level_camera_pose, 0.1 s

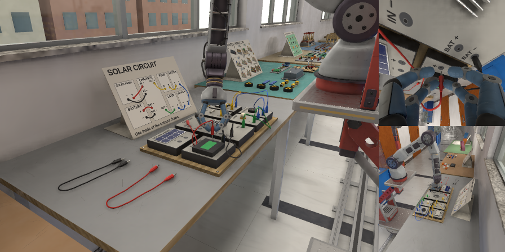R 80 371 897, -5 87 -50, 100 3 -5, 22, tips 18 -20 130, 18 18 128, -18 10 144, -18 -13 145. Base. Camera 451, 0 37 93, 100 1 0
R520593474495587450600503495022t500500500i500500500m500500500r500500500 B500500500

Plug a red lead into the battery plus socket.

R520594475495587452600503495022t500499500i500499500m500493498r499508497
